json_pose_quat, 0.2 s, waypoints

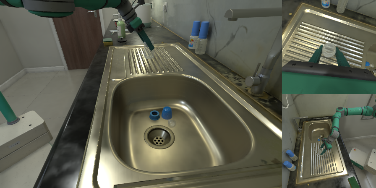R 375 705 220, 31 46 -83, 83 -56 0, 53. Camera 858 31 441, -53 65 -54, 78 62 -2
{"arm": {"position": [0.375, 0.705, 0.220], "rotation": [0.137, -0.846, -0.448, -0.254], "gripper": 0.053}}

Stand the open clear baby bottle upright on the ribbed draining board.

{"arm": {"position": [0.374, 0.706, 0.220], "rotation": [0.138, -0.844, -0.452, -0.254], "gripper": 0.093}}
